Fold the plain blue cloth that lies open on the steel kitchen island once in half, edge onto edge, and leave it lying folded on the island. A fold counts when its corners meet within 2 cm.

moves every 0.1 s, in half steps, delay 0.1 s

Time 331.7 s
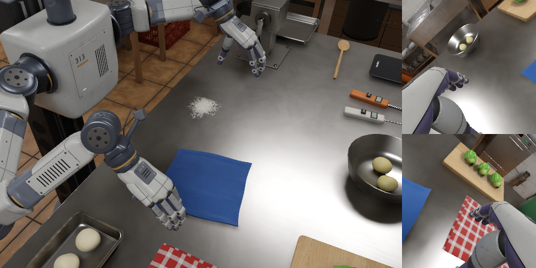C543 R477676377500600500589500454096t515488623i521606624m504606625r487607622l472604602e387671367 L527654483500600500411500546096t515512623i521394624m504394625r487393622l472396602e516645567

hold
R500496500 L500496500
R500482500e500482500 L500482500e500482500
R500466500e500464500 L500464500e500464500
R500448500e502452501 L500448500e501450498
R499442502e504448500 L497442501e499448497
R500442500e504448500 L500444500e499448497
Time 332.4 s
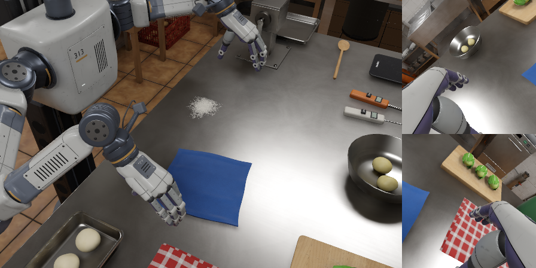C543 R477670377500600500589500454096t515488623i521606624m504606625r487607622l472604602e388665367 L527647483500600500411500546096t515512623i521394624m504394625r487393622l472396602e516640567

R500450500e500450500 L500450500e500450500
R500454500e500452500 L500454500e500452500
R500454500e500454500 L500454500e500454500
R500458500e498456499 L500458500e500456500
R500472500e495464502 L500472500e500466504
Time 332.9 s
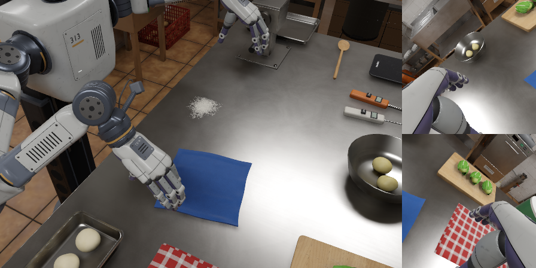C543 R477657377500600500589500454096t515488623i521606624m504606625r487607622l472604602e388653367 L527635483500600500411500546096t515512623i521394624m504394625r487393622l472396602e516627566

Re493480501
R500498500
L500502500
hold
hold
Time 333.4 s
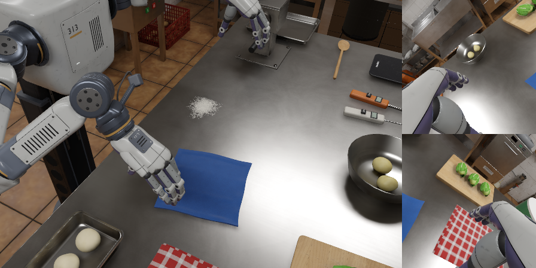C543 R477653377500600500589500454096t515488623i521606624m504606625r487607622l472604602e387648367 L527631483500600500411500546096t515512623i521394624m504394625r487393622l472396602e516623567

R500498500
B500494503
B500480509
B500464517
B500453523
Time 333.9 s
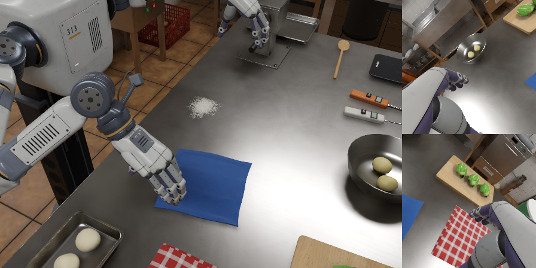C543 R478653376500600499589500455096t515488623i521606624m504606625r487607622l472604602e388648365 L526631482500600499410500544096t515512623i521394624m504394625r487393622l472396602e514623565

B499451523
B498458520
B498473513
hold
hold
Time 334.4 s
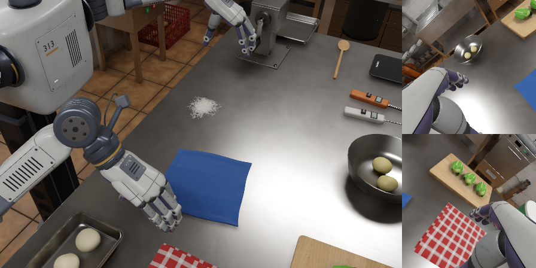C543 R475653362500600500592500461096t515488623i521606624m504606625r487607622l472604602e388648346 L516631471500600500408500539096t515512623i521394624m504394625r487393622l472396602e499623555

hold
hold
hold
hold
hold
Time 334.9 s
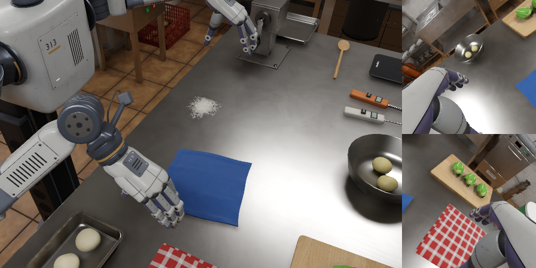C543 R476653363500600500592500461096t515488623i521606624m504606625r487607622l472604602e388648346 L517631472500600500408500539096t515512623i521394624m504394625r487393622l472396602e499623555

hold
R500504518500496500500t500503501i500497501m500496500r500497500l500498501 L486512493500502500500t500497501i500503501m500504500r500504500l500502501e499492502
R497510537500490500500t500512501i500488501m500488500r500488500l500491505 L465524480t500489501i500512501m500512500r500512500l500509505e499486502
R495516558500484500500m500488500r500488500l500492504 L442540468500504500500t500488501m500512500r500512500
R493520571500482500500t500512500i500489500m500488500r500489500l501493503 L432550462500506500500t500488500i500511500m500512500r500512500l501507503e505498482
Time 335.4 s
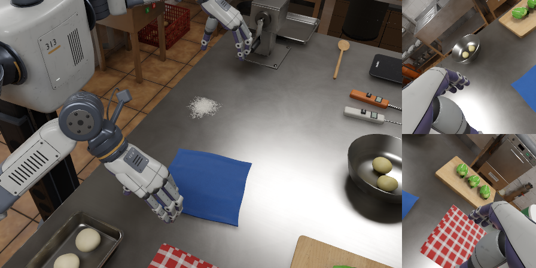C543 R476654368500600500594500465087t515496625i521597626m504598625r488599622l472599605e388648346 L513634470500600500408500539087t515505625i521403626m504402625r488402622l472401605e499622555

R495526579500480500500t500511500i500489500m500488500r500488500l501489503 L430562462500508500500t500489500i500511500m500512500r500512500l501511503e505498478
R494532580500478500500t500513500i500488500m500488500r500488500l500487502 L435568464500506500500t500488500i500512500m500512500r500512500l500512502e506504471
R495536579502478501500t500513500i500489500m500488500r500488500l499489500 L439576466499506502500t500487500i500511500m500512500r500512500l499511500e508522468
R495536576502480501500t500511500i500489500m500488500r500488500 L440580467499506502500t500489500i500511500m500512500r500512500l499507499e509532469
R494540573502480501500t500510500i500488500m500488500r500488500l500492499 L446584470500508500500t500490500i500512500m500512500r500511500l500509499
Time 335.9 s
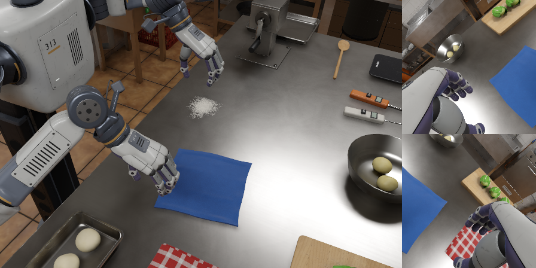C543 R474661385500600500598500480054t515513624i521581626m504581625r488582622l473580610e391653348 L499648462500600500410500544055t515488625i521419626m504419625r488418622l473419610e501623549

R495544571500478500500t500508500i500494500m500495500r500495500l500495500 L453586473500506500500t500492500i500506500m500505500r500505500l500505500
R496550565500478500500t500503500i500496500m500496500r500496500l500495500 L456590475500506500500t500497500i500504500m500504500r500504500l500505500
R496552561500480500500t500499500m500499500 L462586478499506502500t500497500
R497544546500484500500t500505499i500495499m500497499 L470572484499506502500t500495499i500505499m500503499
R497532532501488498500t500501500i500499500m500499500 L482552491500504500500t500499500i500501500m500501500
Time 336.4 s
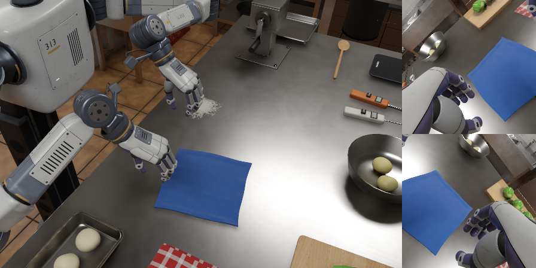C543 R473673403500600500600500499034t515522625i521570626m504570625r488570622l472572609e393659351 L486671454500600500413500549032t515477625i521430626m504430625r488430622l472427609e502634541

R498518517t500508498i500496499m500498499 L491528495t500499500
R499508506t500499500i500502500m500501500 Lt500501500m500499500
hold
Rt500497501m500501501 L500500500
hold
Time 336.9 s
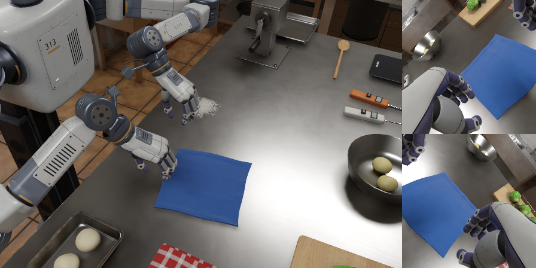C543 R472676406500600500600500503031t515524624i521569625m504570625r488570622l472572609e393662352 L485676454500600500414500550031t515476624i521431626m504430625r488430622l472428609e502638540

R502508501 L501508498
R504522500 L505522496
R507544499 L506544492e498516499
R508562497 L507560490499500497500
R508572497499500497500 L508570488
R508574497 L507574490499502497500
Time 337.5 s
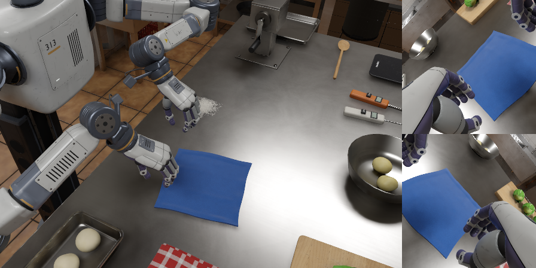C543 R474684406500600500600500503031t515524624i521570625m504570626r488570622l472572609e391665352 L486684452500600500414500550031t515476624i521431626m504430625r488430622l472428609e501641540

R504576500499502497500 L504576493
R504572500499502497500 L503574495499500497500
R504564500 L502566496499500497500e491532500
R503550499499500497500e482522513 L502552496e493522501
R502536501 L501534498e495516502
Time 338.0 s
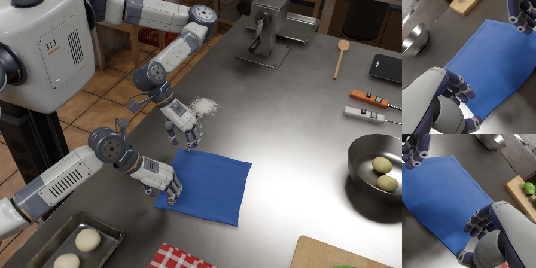C543 R475702405502600499600498502031t515524624i521570625m504570626r488570622l472572609e385671355 L487702450502600500414502551031t515476624i521431626m504430625r488430622l472428609e499652540

R500528500 L500528500498500499500e496512503
R500518500 L500518500e497508501
hold
Li500499500
R500504500 Lm500500501
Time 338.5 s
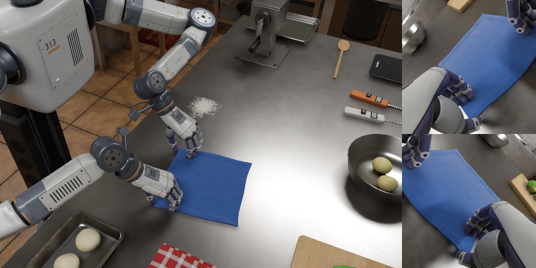C543 R475707406503600499600497502031t515524624i521570625m504570625r488570622l472572609e383674356 L487707450504600499414504551030t515476624i521431625m504431625r488430622l472428609e498654540

hold
Rt500505500i500496500m500495500r500495500l500495500 Lt500496500i500504500m500504501r500505500l500505500
hold
Rt500505500i500496500m500495500r500494500l500495500 Lt500496500i500505500m500505500r500505500l500505500
Rt500504500i500496500m500495500r500494500l500495500 L499506502t500496500i500505500m500505500r500505500l500505500
Rt500504500i500496500m500495500r500494500l500495500 Li500505500m500505500r500505500l500505500
Rt500504500i500496500m500495500r500494500l500495500 Lt500496500i500505500m500505500r500505500l501505500
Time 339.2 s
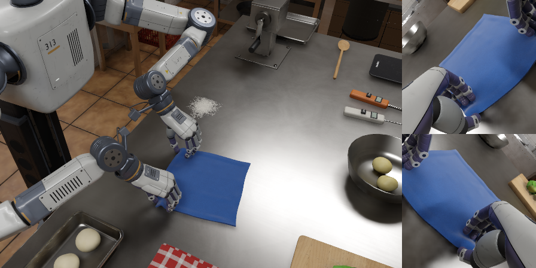C543 R475707406504600499600496502020t515529624i521565625m504564625r488563622l472566609e383674356 L487707450504600498414504551020t515471624i521436625m504436625r488436622l472434609e498654540

Rt500504500i500496500m500495500r500494500l500495500 Lt500496500i500505500m500505500r500505500l501505500
Rt500504500i500496500m500495500r500494500l500495500 Lt500496500i500506500m500504500r500505500l500505500
Rt500504500i500496500m500495500r500494500l500495500 Lt500496500i500506500m500504500r500505500l500505500
Rt500505500i500496500m500495500r500494500l500495500 Lt500496500i500506499m500504500r500506500l500505500
Rt500505500i500496500m500495500r500494500l500495500 Lt499495500i500507499m500504500r500506500l500505500
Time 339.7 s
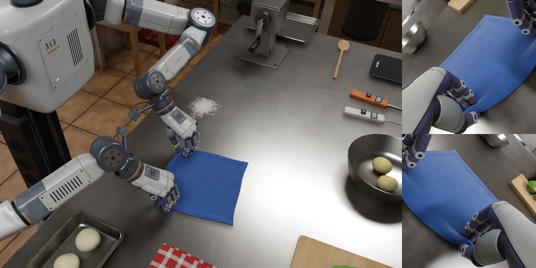C543 R475707406504600499600496502008t515535625i521559625m504557625r487554622l472558609e383674356 L487707450504600498414504551008t516466624i521443626m504443625r488444622l472442609e498654540

Rt500506500i500496500m500495500r500495499l501495500 Lt499495500i500507499m500505500r500506500l500505500
Rt500507499i500495500m500499499l501495500 Lt499494499m500505500r500505500l500505500
Rt500507499i500494500l500496500 Lt499492499i500501499m500505500l500504500
Rt500503499i500493499 Lt499496499m500503500
Rt501519493i499491496m500494498r500501500 Lt501481493i499511496m500504497
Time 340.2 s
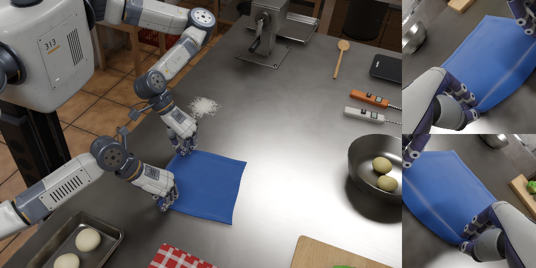C543 R475707406504600499600496502003t515537626i521555627m504555626r487547621l472550609e383674356 L487707450504600498414504551002t516465626i521447626m504448626r487453622l472450609e498654540

Rt503534485i498483492m500490496 Lt503467485i498519493m500508495
Rt505544475i498477488m501487494 Lt505458476i497525488m501512493
Rm501488494 Lm501511494
Rr500499500 Lt505459477
L502506501
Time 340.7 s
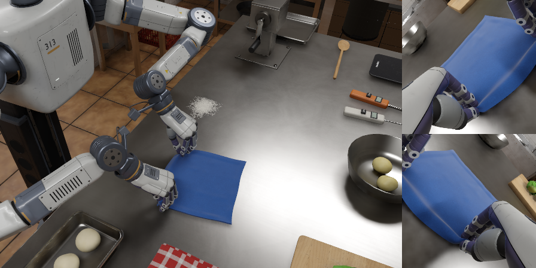C543 R475707406504600499600496502000t515540625i520555626m505553625r487548621l472549609e383674356 L487707450504600498414504551000t516462625i521448626m505449625r487453622l472451609e498654540

R501496498501500503500 L500496500503500504500
R503484499500500504500 L504486497t505459477i497525488m501511495
R509470500502500505500 L507470495503500504500
R513458500 L512458495503500504500i497526487
R518454496501500503500 L516454495t504458477m502510495
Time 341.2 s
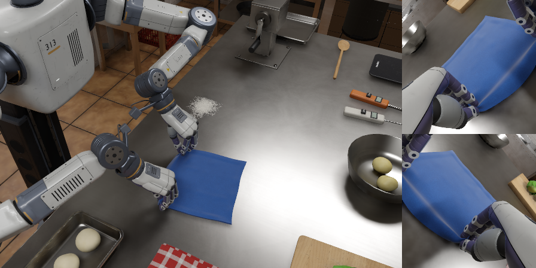C543 R476704406502600500600498502000t515540625i521555626m505554625r487547621l472549609e386673356 L488704450502600499414502551000t516461625i521448626m503451625r487453622l472451609e499652540

R521458495 L519458494501500503500
R515474497 L514474494i497526487m503510495
Lt505458476
R500498500
L500498500
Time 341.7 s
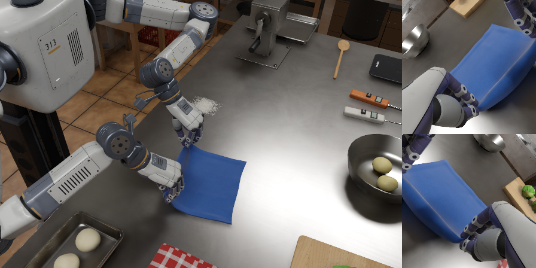C543 R479696405500600500600500502000t515540625i521555626m505554625r487547621l472549609e391670355 L491697448500600500414499551000t516461625i521448626m502451625r487453622l472451609e500648539

hold
hold
hold
R518488496 L516490495
R537478490 L534478491e505478503
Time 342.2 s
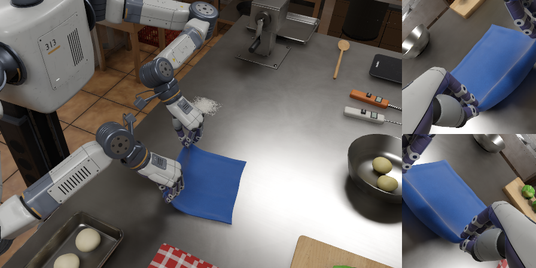C543 R479696405500600500600500502000t515540625i521555626m505554625r487547621l472549609e391670355 L491696448500600500414500551000t516460625i521448626m502452625r487453622l472451609e500648539

R560470484 L559470486e505472503
R574474479 L573474481e504478505
R584484476 L584486476e503484499
R584502476 L586502477e502492496
R582520477 L582518477e500502491
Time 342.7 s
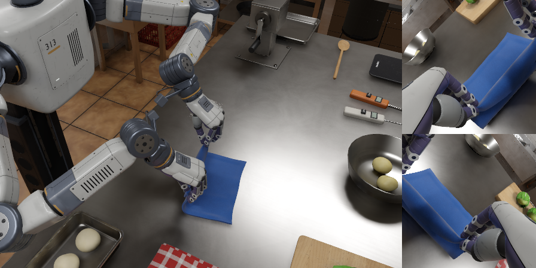C543 R496691401500600500600500502000t515540625i521555626m505554625r487547621l472549609e403668358 L507691444499600500414499551000t516460625i521448626m502452625r487453622l472451609e501643540

R574532479 L574532479e499510488
R560542484 L558542483
R545546487 L544546489
R530544491 L529544492
R519536494 L519538494
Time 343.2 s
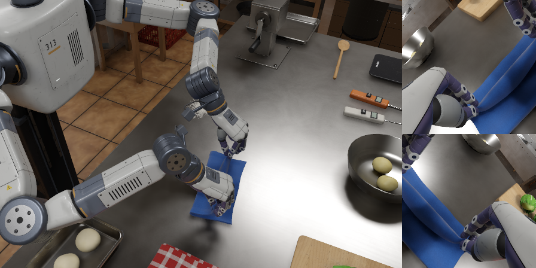C543 R511699397500600500600500502000t515540625i521555626m505554625r487547621l472549609e412670364 L522700440499600501414499551000t516461625i521448626m502452625r487453622l472451609e501645537

R509524496 L509522496
L503510499
R500502500
hold
hold
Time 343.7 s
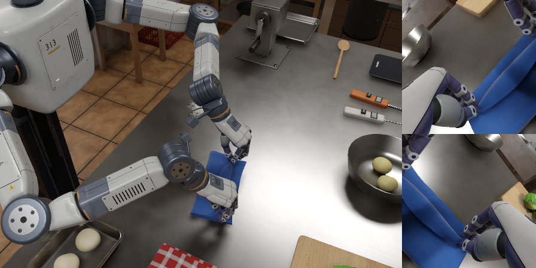C543 R513703396500600500600500502000t515540625i521555626m505554625r487547621l472549609e413671365 L524703440500600500414500551000t516461625i521448626m502452625r487453622l472451609e500648536

L500500500
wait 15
Rt505540477i498478489m500489494r500501501l500501500 Lt504459477i497526487r500499500
Rt503523489i499491495m499500498r499511502l497510502 Lt502476489i499510496m502499499r499491501l497490502
R500498500t500490499i500515500m499520501r498528502l497524503 Lt499508499i500485501m500479502r497473503l498475503
Rt500468500i499525500m500530500r499535500l501530501 Lt498531500i500467500m501465501r499462501l501467500
Rt500462500i500524500m501528500r501523499l502525499 Lt498537500i499472499m501471500r500472499l503474498
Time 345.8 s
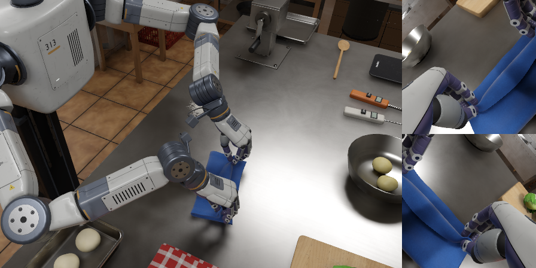C543 R513703396500600500600500502010t515539623i521562626m503565626r486566624l469566612e413671365 L524703440500600500414500551006t516461624i522441627m502439626r485435624l469433612e500648536

Rt500474500i500520499m501515499l501515498 Lt499526500i499479498r502488497l502485497
Rt500491499i500509499r501506499l502508498 Lt500509499i499493498m501493499r502496498l501493498
L500498500t500501500
Rt500501500l501504499
hold
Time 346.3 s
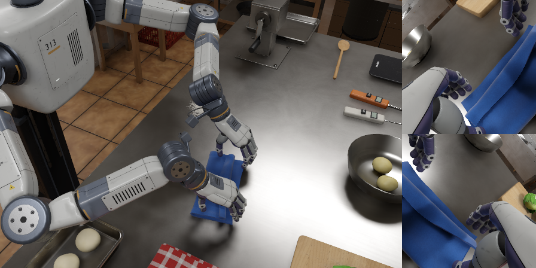C543 R513703396500600500600500502064t515507624i521586625m504586625r487586622l473586610e413671365 L524703440500600500414500551064t515493624i521414625m504414625r488414622l472412609e500648536

hold
Rl500499500
R503498499 L503498499
R503496499 L503496499
R504492500 L503492499
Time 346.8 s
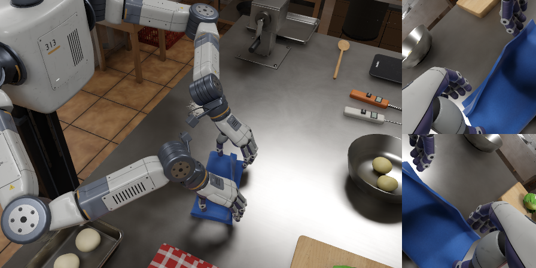C543 R513703396500600500600500502064t515507624i521586625m504586625r487587622l472588609e413671365 L524703440500600500414500551064t515493625i521414625m504414625r488414622l472412609e500648536

R505484498 L507484499
R510470494 L511472501
R509450487 L515452506
R504434484e514476494 L512434511
R493420483 L504418518e507452517
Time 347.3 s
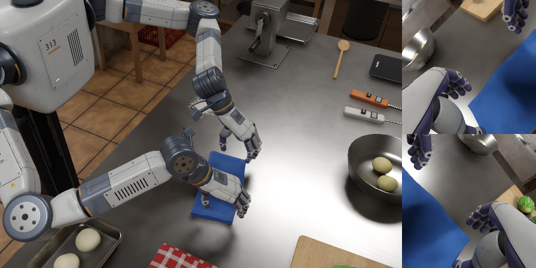C543 R515696395500600500600500502064t515507624i521586625m504586625r487587622l472588609e415668365 L527696440500600500414500551064t515493625i521414625m504414625r488414622l472412609e501645536

R482414486 L493414523
R470414489 L478414525
R463424494 L469424525
R464444500 L469444520
R473462500 L477462513
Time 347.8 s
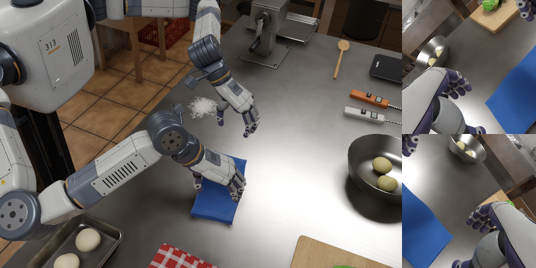C543 R509676392501600500600499502064t515507624i521586625m504586625r487587622l472588609e415661360 L523676446500600500414500551064t515493625i521414625m504414625r488414622l472412609e502635542

R484482501 L487482507
hold
hold
hold
hold
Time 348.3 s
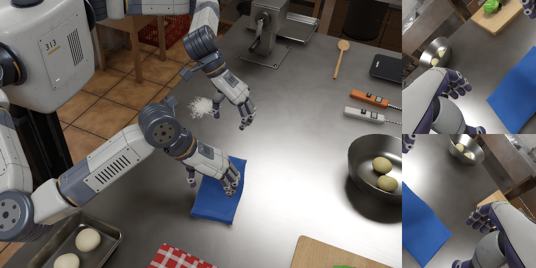C543 R506673392500600500600500502064t515507624i521586625m504586625r487587622l472588609e414658358 L520673447500600500414500551064t515493625i521414625m504414625r488414622l472412609e502633543

hold
hold
hold
hold
hold
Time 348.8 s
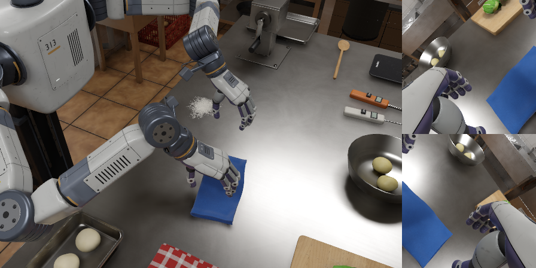C543 R506673392500600500600500502064t515507624i521586625m504586625r487587622l472588609e414658358 L520673447500600500414500551064t515493625i521414625m504414625r488414622l472412609e502633543

hold
hold
hold
hold
hold
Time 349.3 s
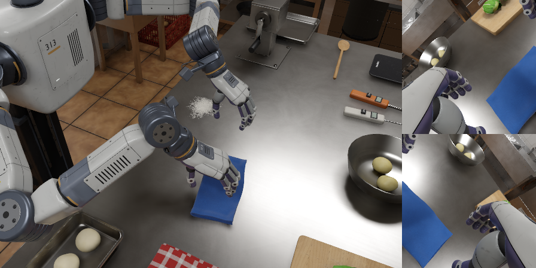C543 R506673392500600500600500502064t515507624i521586625m504586625r487587622l472588609e414658358 L520673447500600500414500551064t515493625i521414625m504414625r488414622l472412609e502633543

done
